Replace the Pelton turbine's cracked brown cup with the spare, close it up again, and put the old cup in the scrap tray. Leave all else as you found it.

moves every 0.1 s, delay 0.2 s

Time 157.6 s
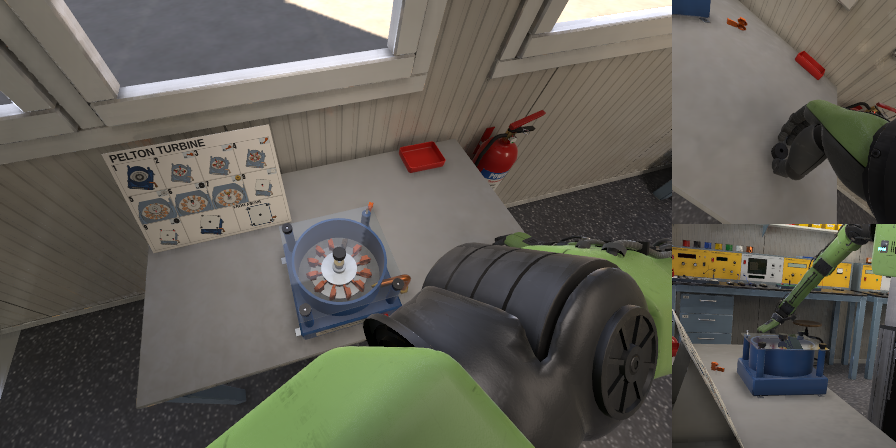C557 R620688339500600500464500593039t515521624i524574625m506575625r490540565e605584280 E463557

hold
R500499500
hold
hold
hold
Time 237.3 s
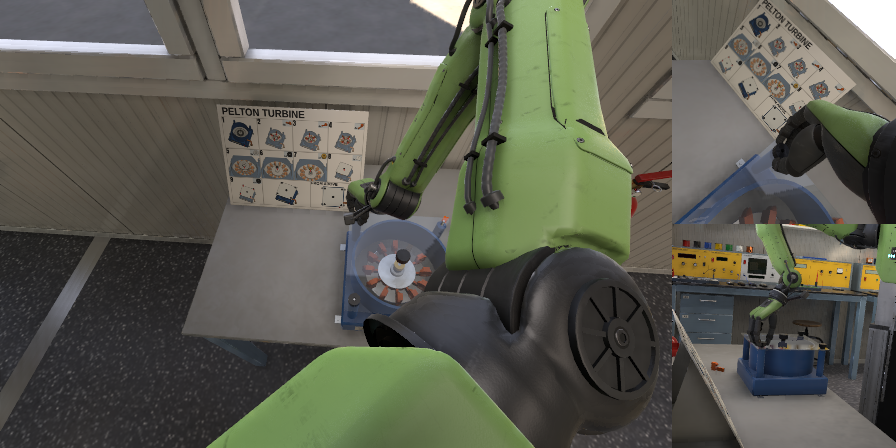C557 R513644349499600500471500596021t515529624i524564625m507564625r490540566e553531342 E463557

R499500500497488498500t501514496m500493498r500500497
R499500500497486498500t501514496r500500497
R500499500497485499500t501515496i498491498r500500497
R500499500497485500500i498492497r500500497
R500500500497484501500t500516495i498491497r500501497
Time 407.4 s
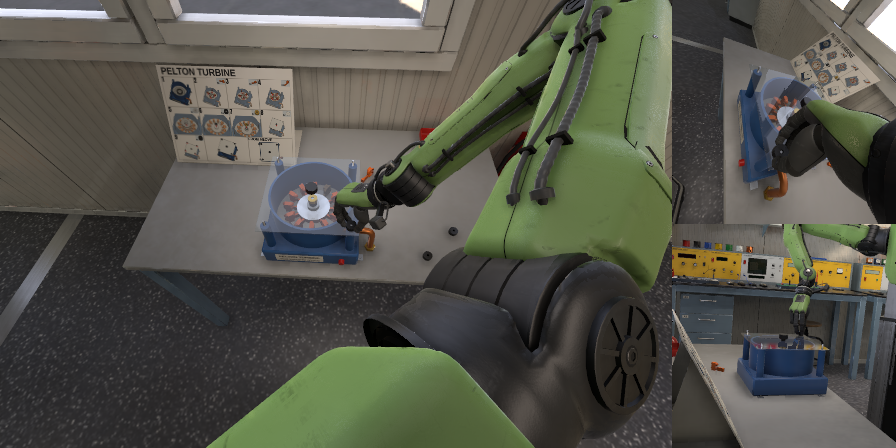C557 R508640340501600494421504561018t516530624i524562625m506562625r490541558e576535332 E463557

R499502499504482500500r500501499
R499502500503482500500r500501499
R499502501501482500500
R500502501499481501500
R500501501499481501500
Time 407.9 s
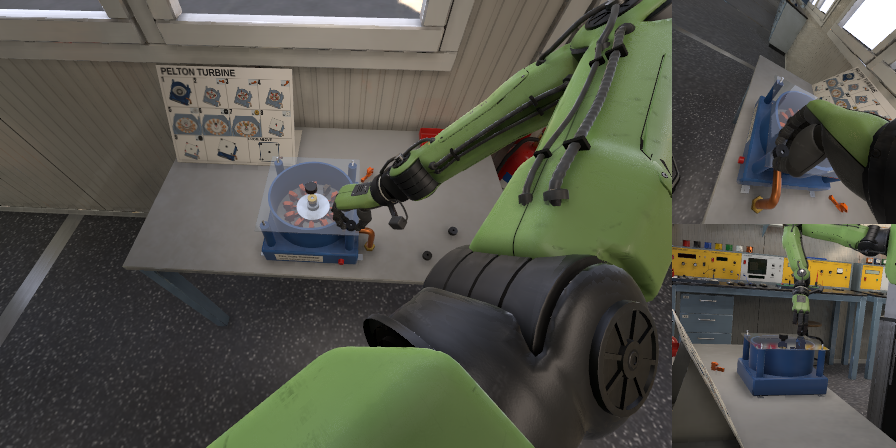C557 R508641340500600500405500532017t515529624i524561625m505561625r490542556e579536331 E463557

R500500501499482500500
R501500500500482499500
R500499500502481498500
R500499500503481497500
R500499499503482497500
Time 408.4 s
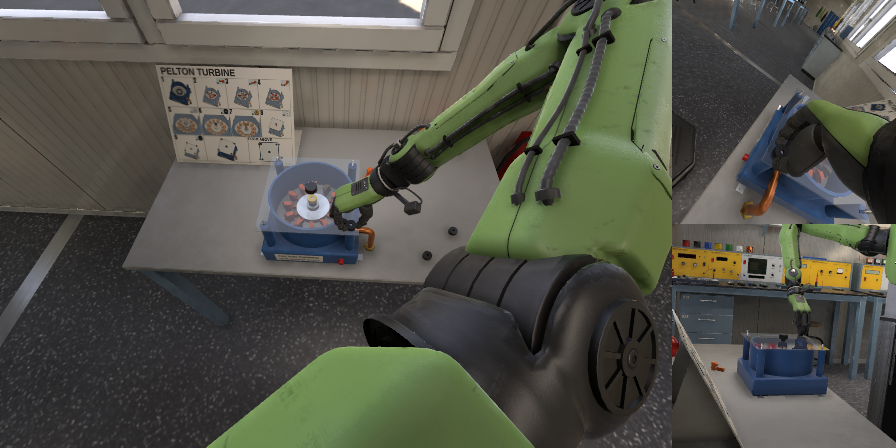C557 R509640339501600501400501498017t515529624i524561625m505561625r490542556e573532333 E463557

R500499499503483497500
R500499499503483497500t499522492m501492496r500501500
R500499500502483497500
R499499500502483497500t499520493
R499499500502483498500t500518495i498492497m500491497
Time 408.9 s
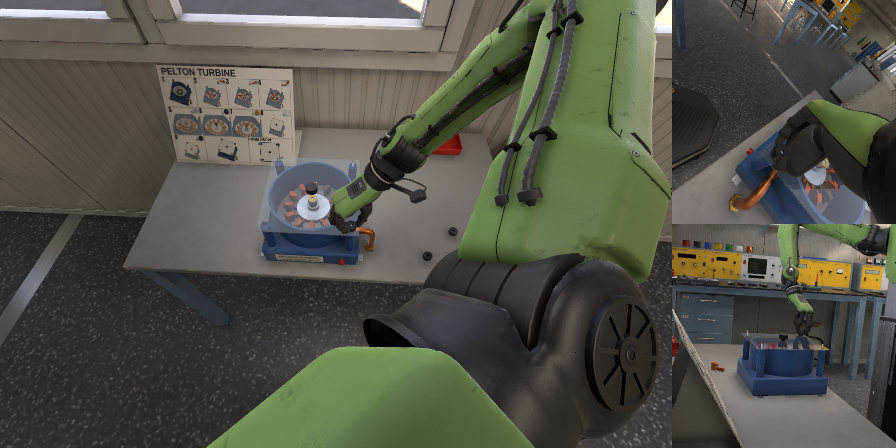C557 R509641339504600506406506467017t515530624i524561625m506562625r490543556e564528337 E463557

R499499499501484498500i498491497
R499500500500485498500t500516495i498492497m499492497
R499500500500485498500t500515496i498493498
R499500500500486498500t500515495
R499500500500487498500t500517494i498492497
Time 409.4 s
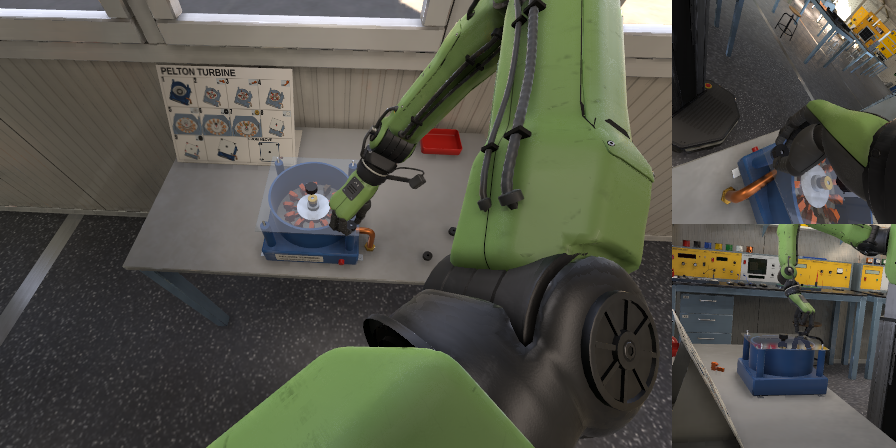C557 R509640339505599509420509441018t515529625i524561625m506562625r490543556e553524340 E463557

R499500500500491499500t500518494
Rt499516495i499493497m500494497
Rt499518495i499493498m500493498
Rt499518494
Rt499514496i499494498m500494498
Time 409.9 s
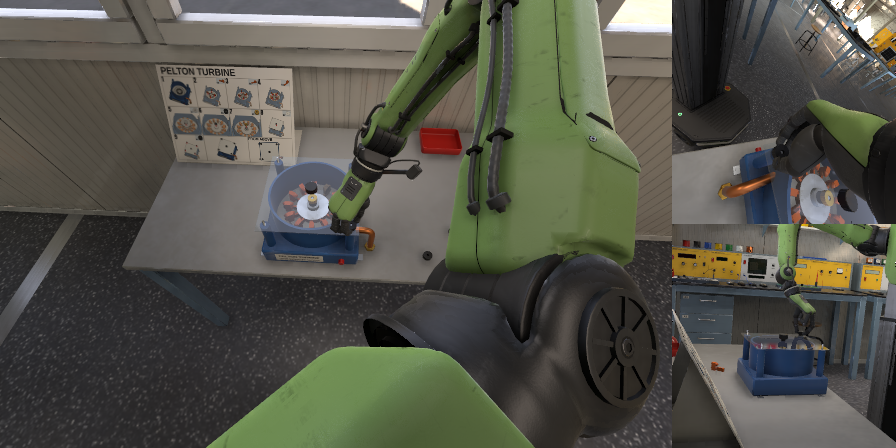C557 R510640339505599510428510431018t515529624i524562625m506562625r490543556e548524341 E463557

Rt499506498i499497499m500497499
Rt500499500i500500499m500500499
Rt500498500i500502500m500502500
Rt500498500i500503500m500503500
Rt500497500i500504500m500504500
Rt500492500i500510500m500510500r500499503
R500500500t500493500r500497506
Rr500497507
Rt500499500r500499506
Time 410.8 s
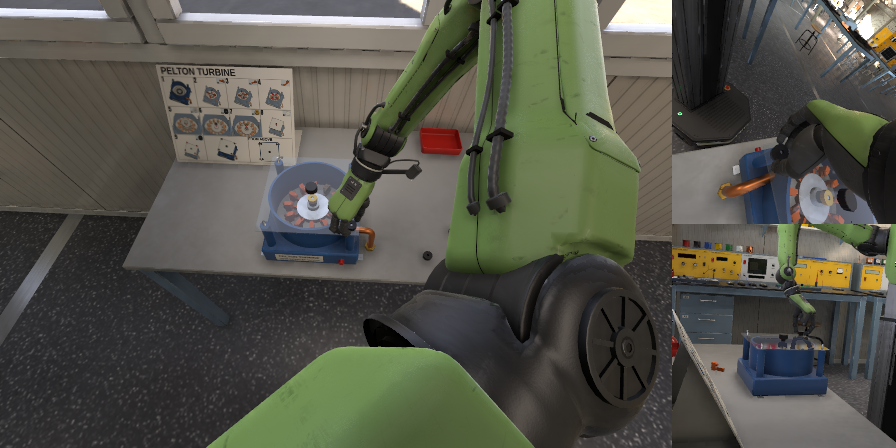C557 R509640339505599510428511431033t515522625i524570625m506570625r490543557e548523341 E463557

Rr500500504
R500500500500503500500
R500499500501509500500r500500502
R500499500501513501500
R500499500500514502500
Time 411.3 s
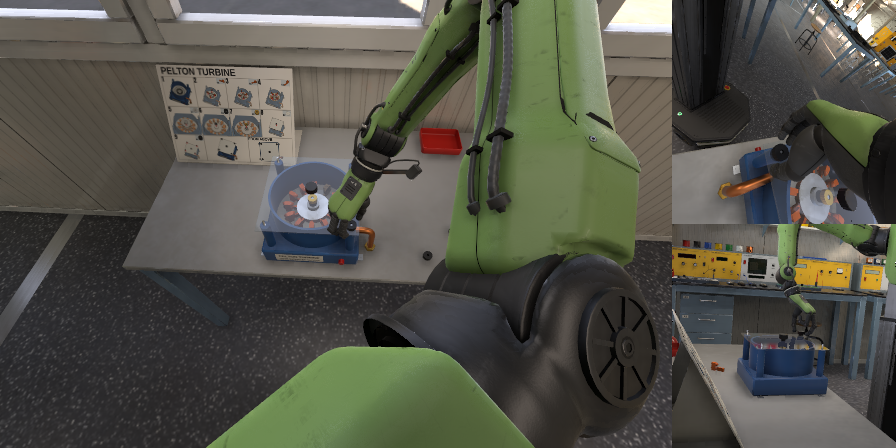C557 R510640339506599510426511433039t515519625i524574625m506574625r490540565e550524341 E463557

R500500500499515502500
R500500501499515502500
R500500500499516502500
R500500500499516502500
R500500500499516502500
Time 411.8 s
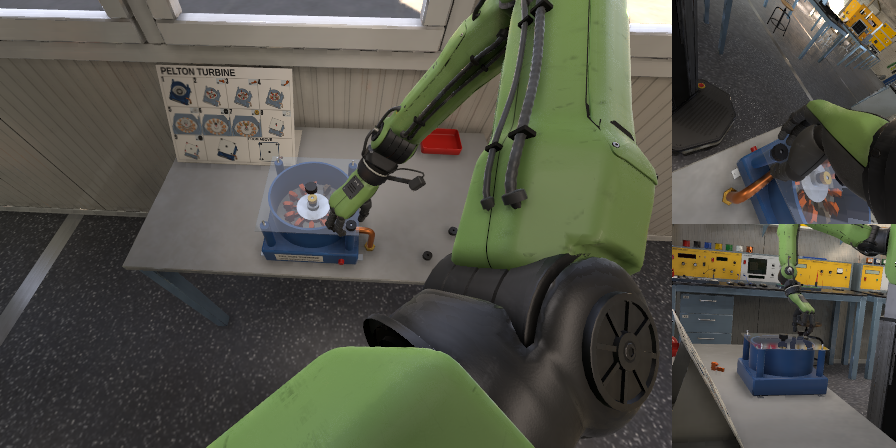C557 R509640339505600508411508456039t515520625i524574625m506574625r490541566e560526338 E463557

R500500500498517502500
R500500500497518503500
R501501500497518503500
R501501501497518502500
R500501501498518502500
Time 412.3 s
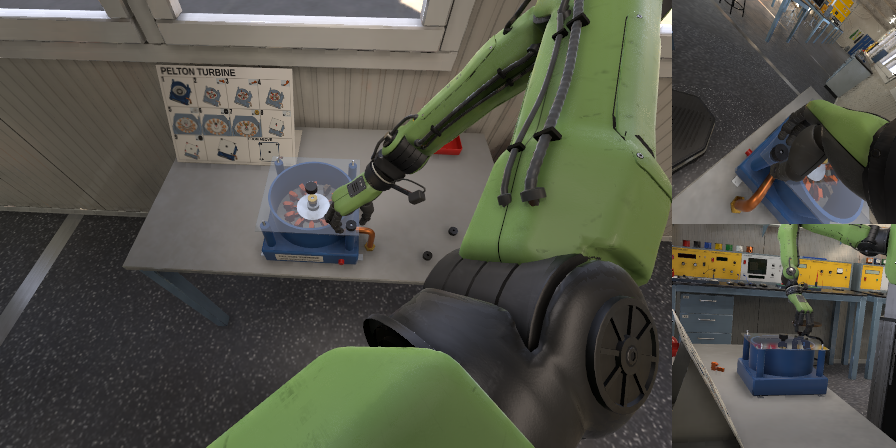C557 R509640339502600503401503485039t515520625i524574625m506574625r490541566e571531334 E463557

R499501500499518502500
R500501500499518501500
R500501500500519500500
R500500499502519499500
R499499499501518499500
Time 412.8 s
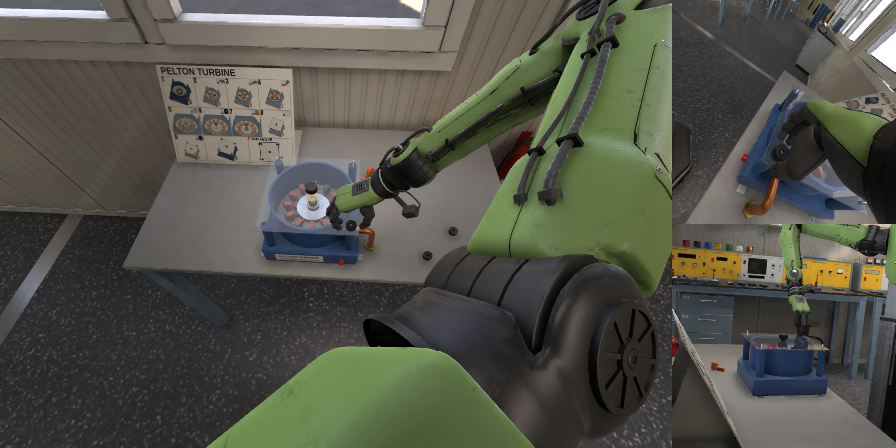C557 R509641340500600499402500519039t515520625i524574625m506574625r490541566e578535331 E463557

R500497500499518500500
R500498501497518500500
R500498500496518500500
R500499500496518499500
R500499501496517497500
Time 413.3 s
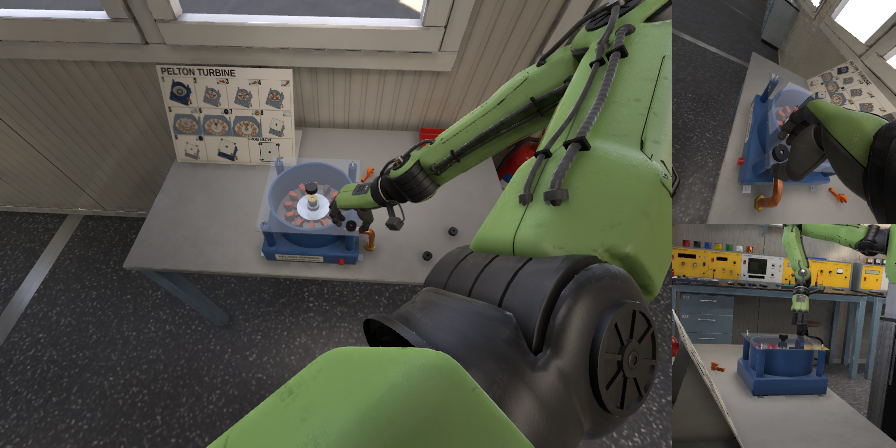C557 R508641340500600497414502551039t515520625i524574625m506574625r490541566e579536330 E463557

R500500501497517496500
R498500500499516495500
R498500499501516496500
R499500499502516497500
R500501499503515498500
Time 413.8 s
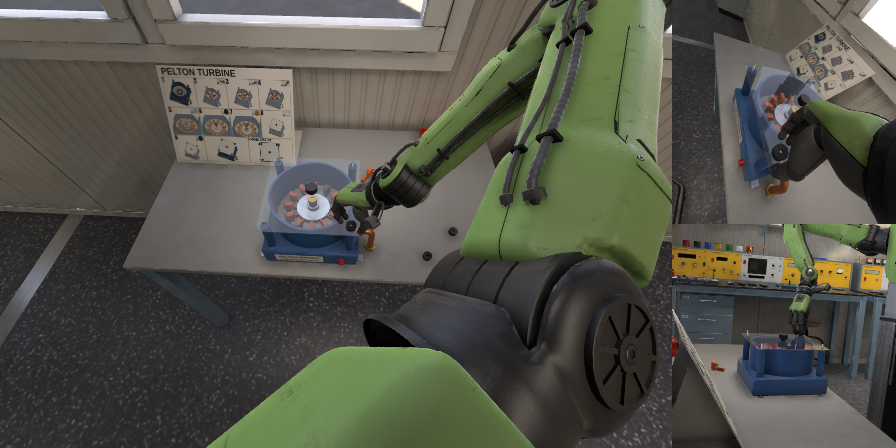C557 R508640340504600492434509574039t515520625i524574625m506574625r490541566e563529338 E463557

R500501499504514499500
R500500499504514501500
R500500499504514502500
R500501499503509502500
R500501500501504501500
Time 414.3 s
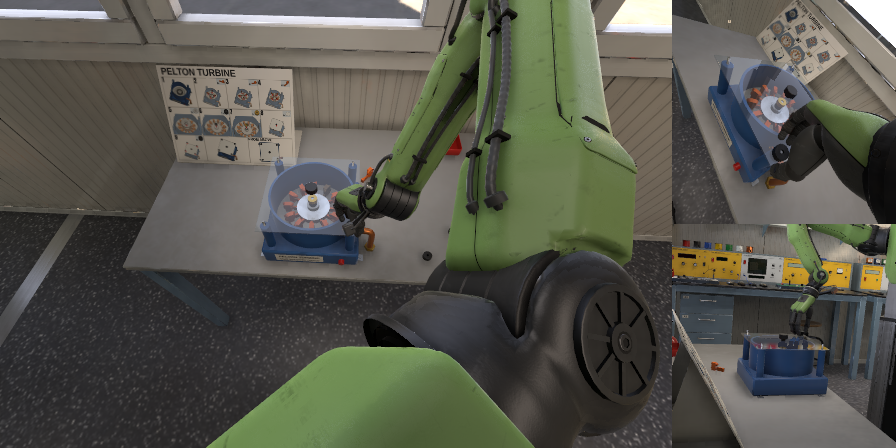C557 R508641340504600497457505590039t515520625i524574625m506574625r490541566e547528342 E463557

R500500500
Rt500503500m500498500
Rt500506500i500496501m500495500
hold
Rt500505500i500496500m501495500
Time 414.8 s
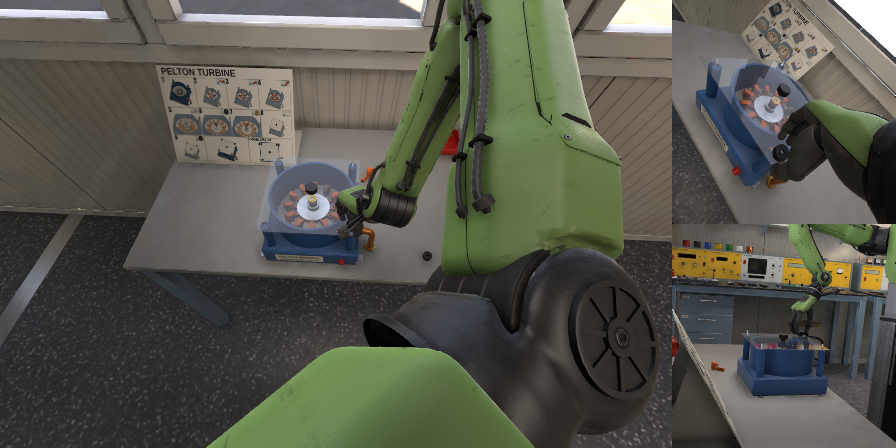C557 R508641340502600498462502593037t515521625i524574625m506573625r490541566e544528343 E463557

Rt500505500i500494500m501495500
Rt500505500i500494500m500495500
Rt500505500i500495500m500495500
Rt500500499i500494500m500495500
Ri500494500m500499500
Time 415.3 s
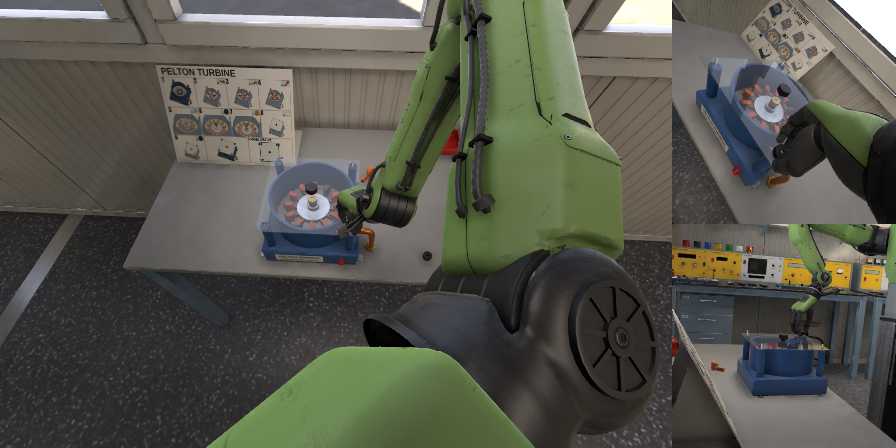C557 R508641340502600498462503593022t515528625i524565626m506565625r490541566e545528343 E463557

R500500500499496499500t500503499i500498499m500498499
R500500500498491498500t501512498i499497499m500495498r500500499
R500500500497487498500t501518496i499494498m499492497r500500497
R500500501496486499500t501518495i499493498
R500499501496485501500t500516495i499492497r500500497
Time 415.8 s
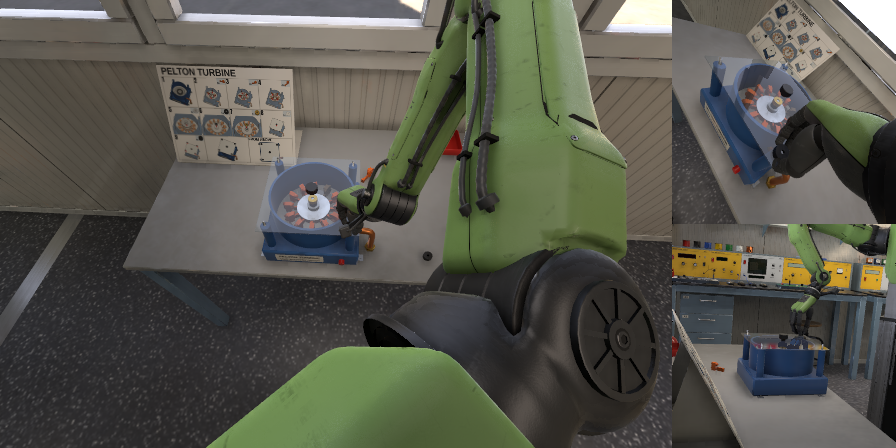C557 R508641340504600496455505589019t516529624i524563626m507563625r490541566e550527342 E463557

R500499501497485502500i498492497m500492497r500500497
R500499500498484503500t500518494i498492497
R500499500500483504500t500520493i498491497m500491496r500500497
R500499500501483505500t500522493i498489497m500490496
R500500500503483505500r500501497
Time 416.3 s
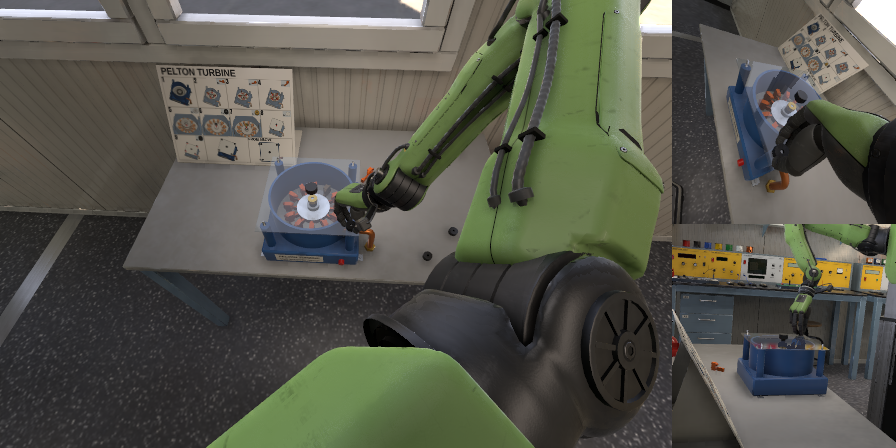C557 R509641340504600492431509572018t516530624i524562625m506562625r490541561e570531335 E463557

R499500500504483503500i498489496r500501497
R499501500505483501500
R499501500504482500500t499519493i498490496m500491496r500501498
R499502500503482500500t499521493m500490496
R499502500501481500500t499522492r500501499
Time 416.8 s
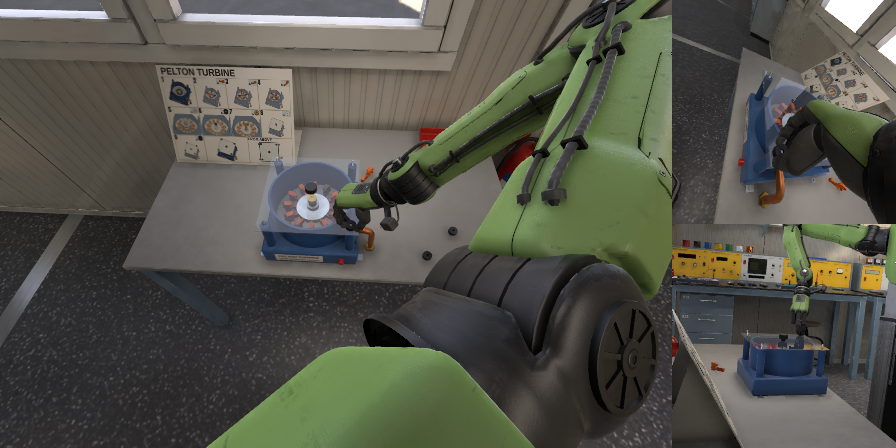C557 R508641340500600499412501548017t516530625i524562625m506562625r490542557e580537330 E463557

R500502501499481500500
R500501501498481500500i499491497
R500500501499482500500
R500500500501482500500
R500499500502482499500
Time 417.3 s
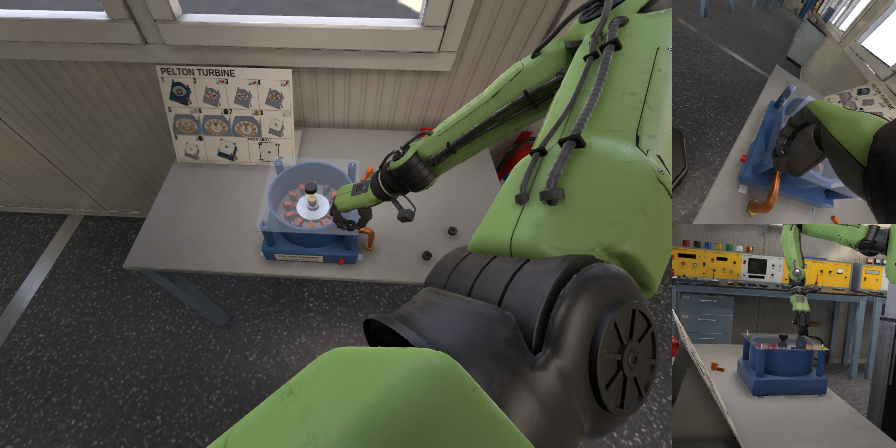C557 R508641340500600499401500515017t515529624i524561625m506561625r490543556e576534332 E463557

R500499500502482498500
R499499500503482497500
R499499500503482497500
R499499500503482497500
R499499500502483497500
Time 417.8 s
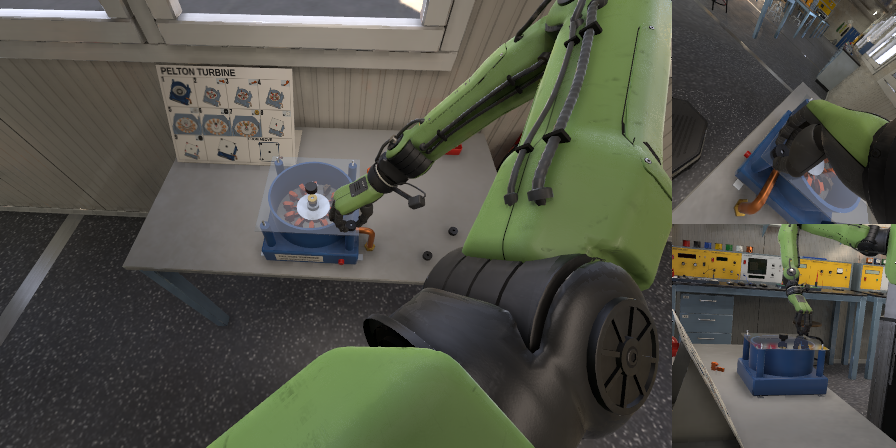C557 R509640339502600504402503482017t515530624i524561625m506562625r490543556e568529335 E463557

R499499500502483497500
R499499500502483497500
R499499500501484497500
R499499500501485497500
R499499500501485498500
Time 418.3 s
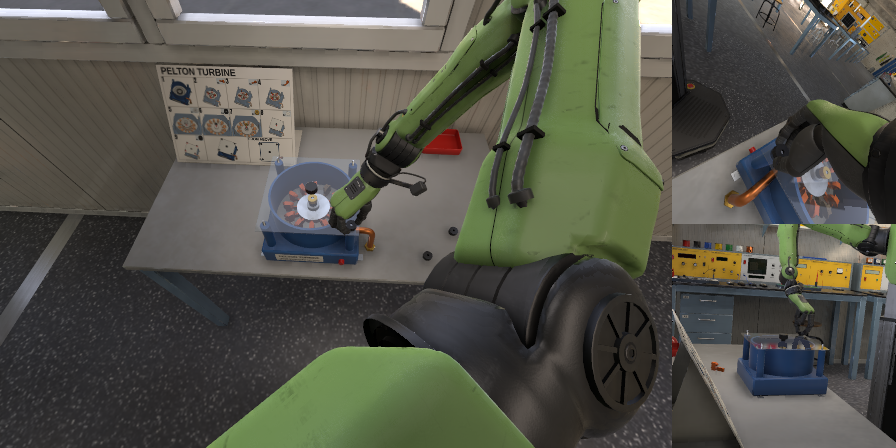C557 R509640339505600509412508452017t515530624i524561625m506562625r490543556e557525339 E463557

R499500500500486498500
R499500500499487498500
R499500500499491499500
Rt500518495i498492498m500492497
R499499500i498493498
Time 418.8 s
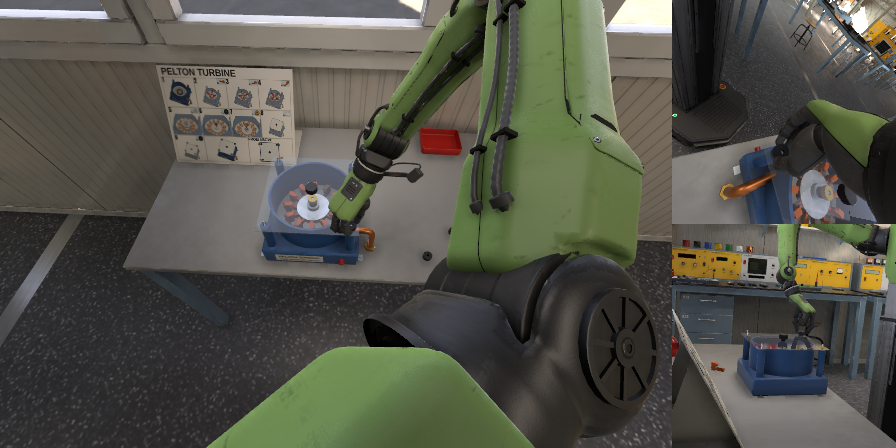C557 R510641339505599509427510432017t515530624i524562625m506562625r490543556e549524341 E463557

Rt500516495m500493497
Ri499493498
hold
Rt500511497i499495499m500495498
Rt500502500i499499500m500499500
Rt500499500i500501500m500501500
Rt500498500i500502500m500502500
Rt500497500i500504500m500504500
Rt500495500i500505500m500506500r500500501
Rt500492500i500510500m500509500r500499505
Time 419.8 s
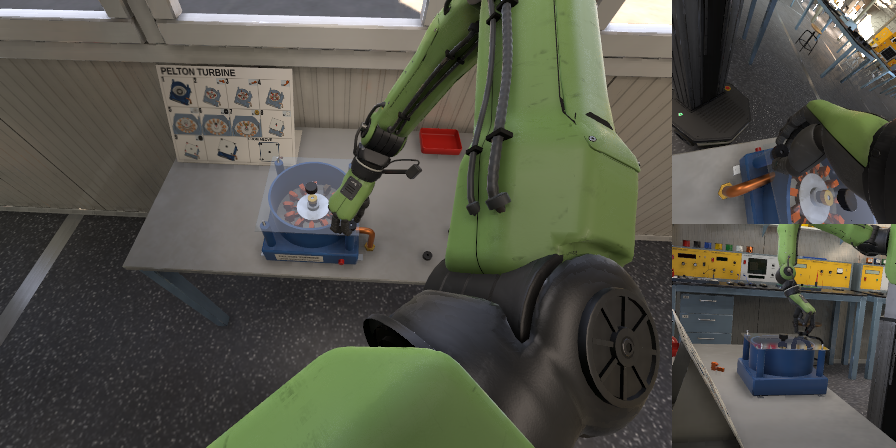C557 R510640339505599510428510431022t515527625i524564626m506564626r490543556e548523341 E463557

Ri500508500r500497506
Rr500498507
Rr500499505
Rt500500499r500500504
hold
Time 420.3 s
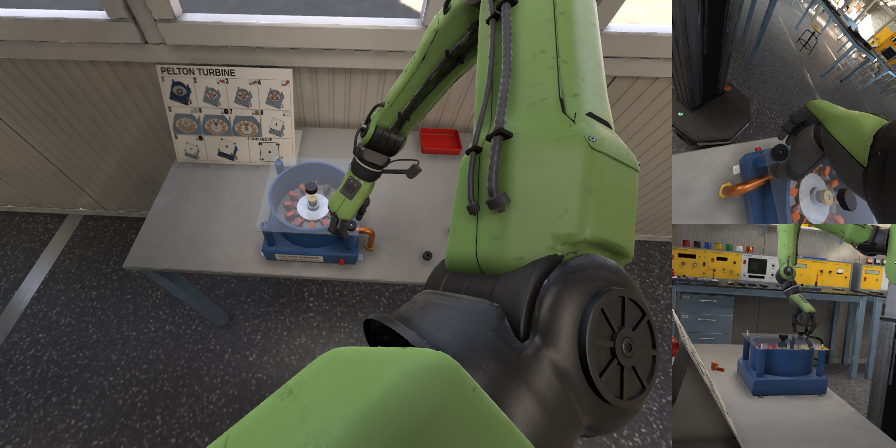C557 R509640339505599510428511431040t515519625i524574626m507574626r490540563e548523341 E463557

R500500500500501500500
R500500500501506500500
R500500500501511501500
R500499500501514501500
R500499500500515501500
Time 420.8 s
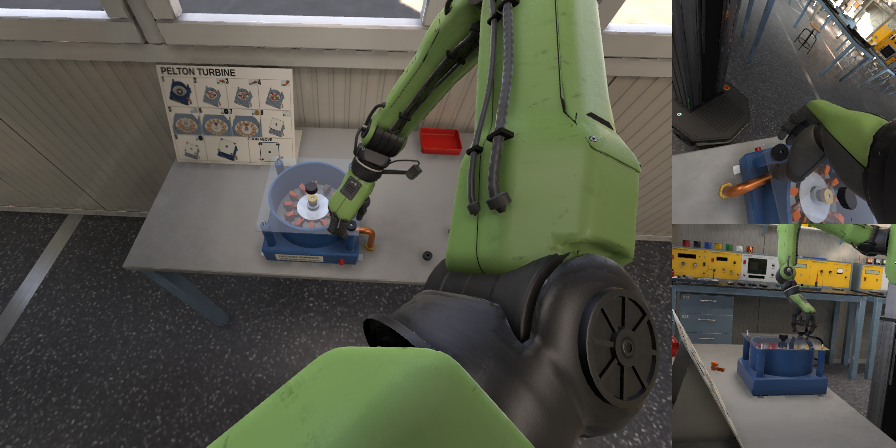C557 R510640339506599510425511435040t515519624i524574626m506574626r490540566e551524340 E463557

R500500500499515502500
R500501500499515502500
R500500500499516502500
R500499500499517502500
R500500500498517503500
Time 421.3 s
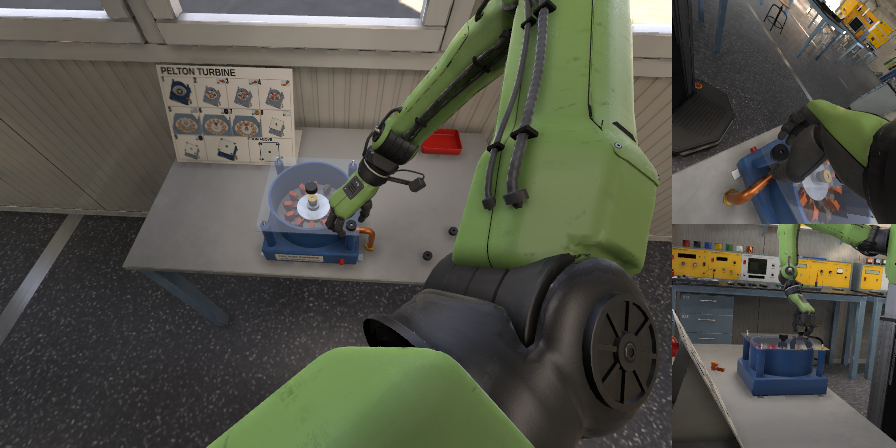C557 R509640339505600508410508458040t515519624i524574626m506574626r490540566e561526338 E463557

R500501500498517503500
R501501501497517503500
R501500501497518503500
R500501501497518502500
R500501500498518502500
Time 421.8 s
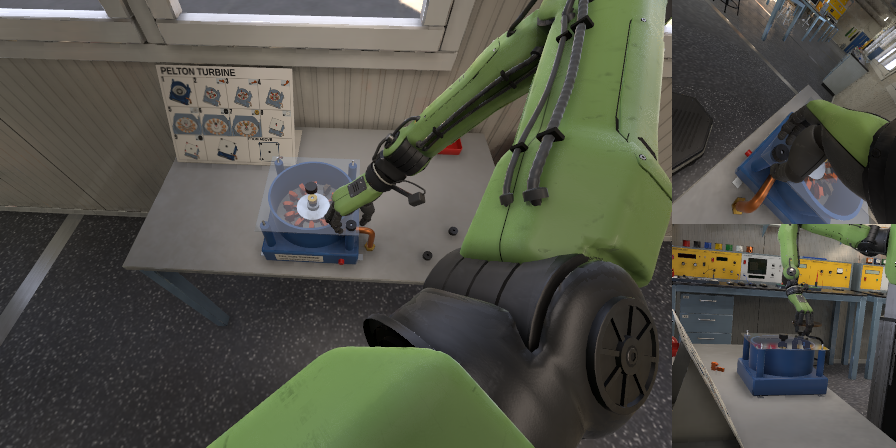C557 R509641339502600502401502488040t515519624i524574626m506574626r490540566e572531334 E463557

R500502500499518501500
R500501500500519500500
R499501500501519500500
R499499500502518500500
R500498500500518500500
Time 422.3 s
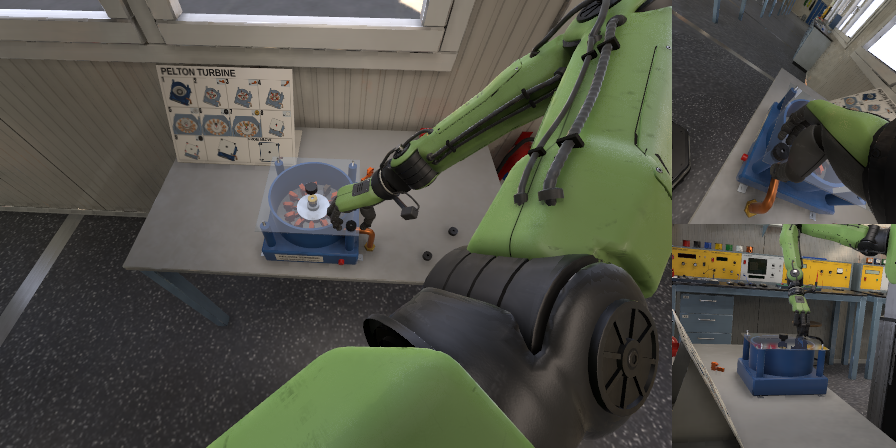C557 R509641340500600499403500522040t515519624i524574626m506574626r490540566e579536330 E463557

R500497500498518500500
R500498500496518500500
R500499500496518499500
R500500501496518497500
R499500500496517496500
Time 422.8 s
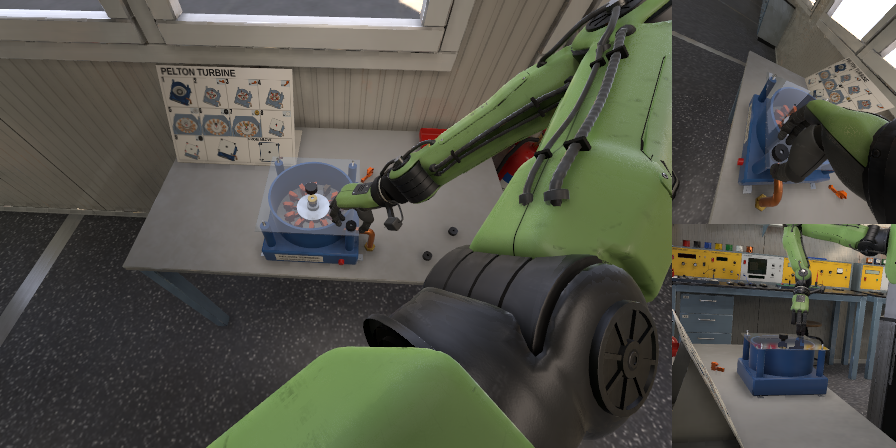C557 R508641340500600497414501550040t515519624i524574626m506574626r490540566e580536330 E463557

R498500500498517496500
R498500500500516496500
R499500500502516496500
R499501499503515497500
R499500499503515499500
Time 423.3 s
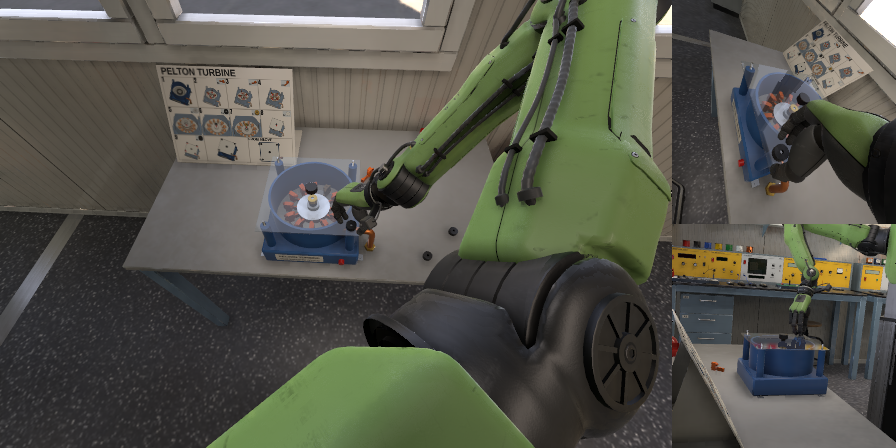C557 R508641340504600492436509577040t515519624i524574626m506574626r490540566e561528338 E463557

R500500499504514501500
R501500499504514502500
R500500499503512502500
hold
R500501500501502500500
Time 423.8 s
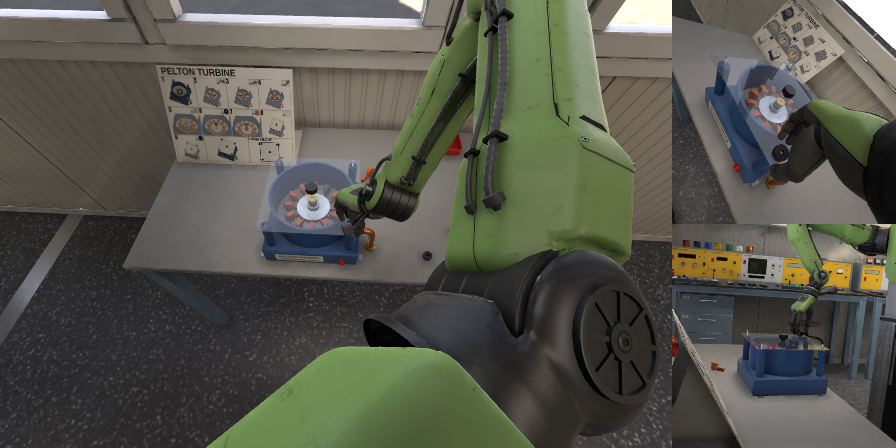C557 R508641340503600497459504591040t515519624i524574626m506574626r490540566e546528343 E463557

hold
Rt500504501i500494500m500494500
hold
Rt500504500i500494500m500494500
Rt500506500i500494500m500494500
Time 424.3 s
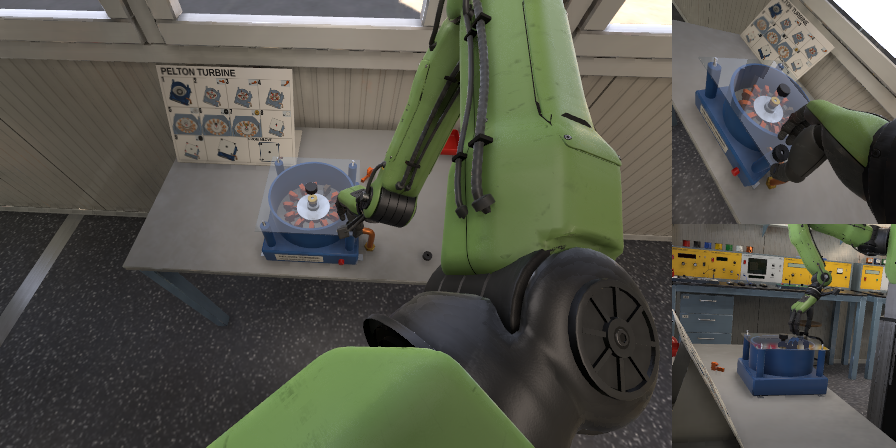C557 R508641340502600498462502593035t515521624i524571626m506571626r490540566e544528343 E463557

Rt500506500i500494500m500494500
Ri500494500m500494500
Rt500501500i500494500m500494500
Ri500493499m500499499
Rt500508498i499496499m500496498
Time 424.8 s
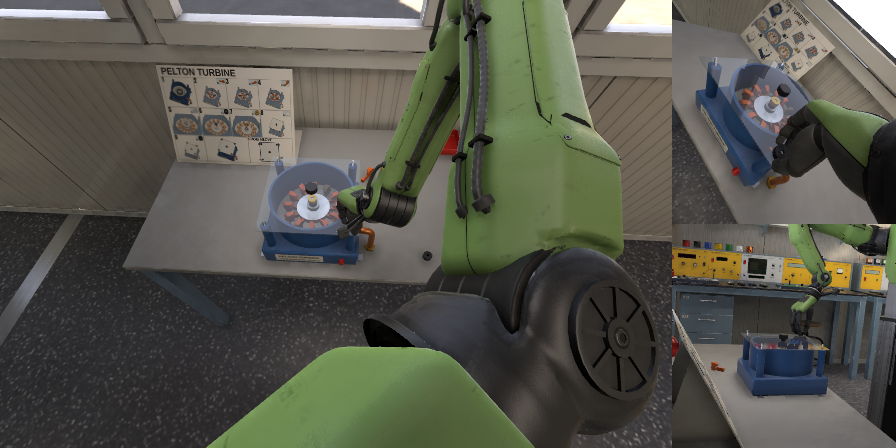C557 R508641340502600498462502593021t515527625i524563626m507563626r490540566e544528343 E463557

Rt501517495i498494497m499493496r500500498
Rt502521494i498493497m499491497r500500497
Rt502517495m499493497
R500499500500498500500r500500497
R500499500498493499500r500500497
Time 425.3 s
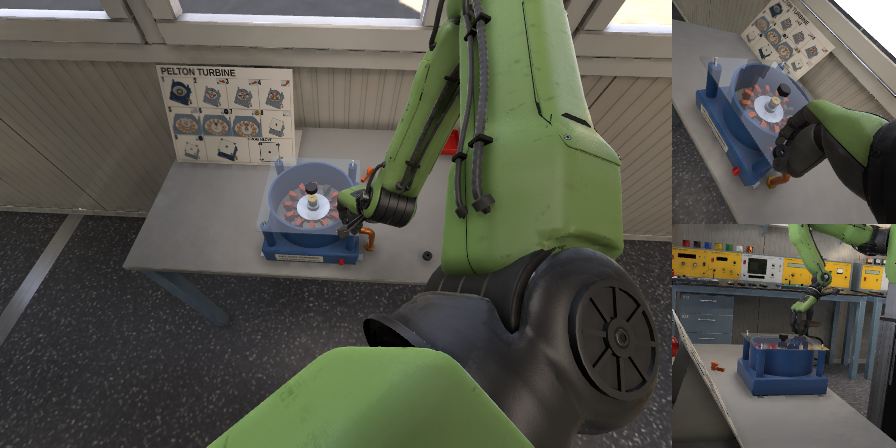C557 R508641340502600498462502593018t515529624i524561625m506562625r490540563e544528343 E463557

R500499500497489498500t501515496
R500499500497487498500r500500497
R500499500497486499500t500516495m500493497
R500499500496485501500t500518495i498491497m500492497r500501497
R500499500497484503500t500520493i498489496m500491496
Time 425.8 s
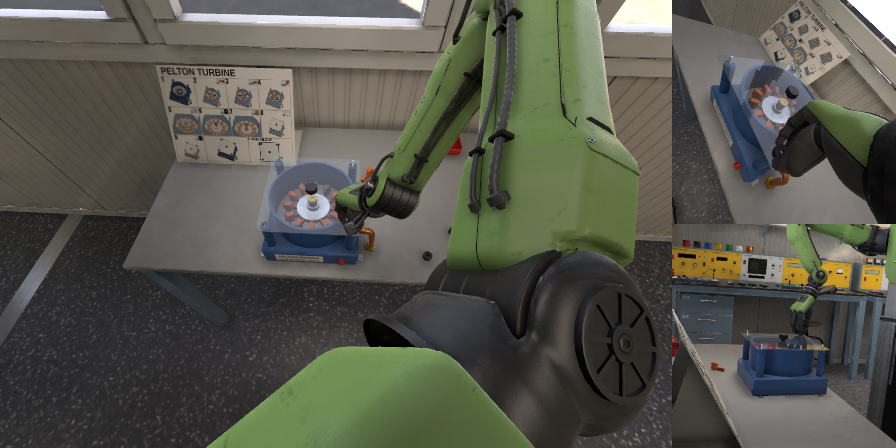C557 R508641340506600494446508584018t516529624i524561626m505561625r490540559e555527340 E463557

R501499500498484504500t500522493m500490496
R500499500500483504500t499521493r500501499
R500499499502483504500i498488496
R500500499504483504500r500501499
R499500499504482503500
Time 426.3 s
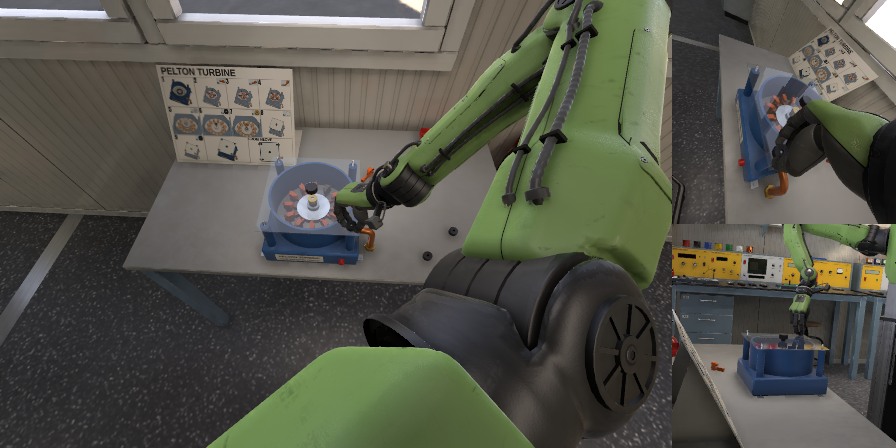C557 R509641340502600494423505564017t517530624i524562626m506561625r490542556e575533333 E463557

R499500500504481501500
R499501500504482500500
R499502500503482500500
R500502500500482500500
R500502501498481500500
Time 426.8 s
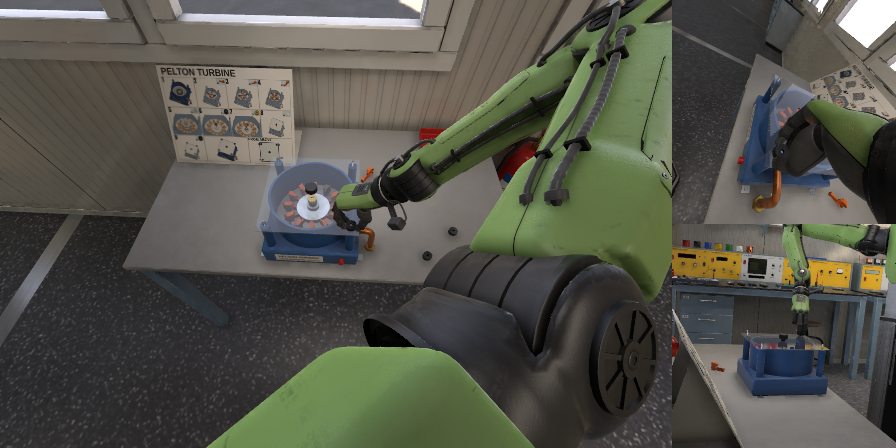C557 R508641340500600501406500535017t516529624i524561625m506561625r490542556e580537330 E463557

R500501501498481500500
R501500500500481500500
R501500500501482499500
R500500499502482498500t499522492i498490496m500491496r500501500
R500499499503482497500
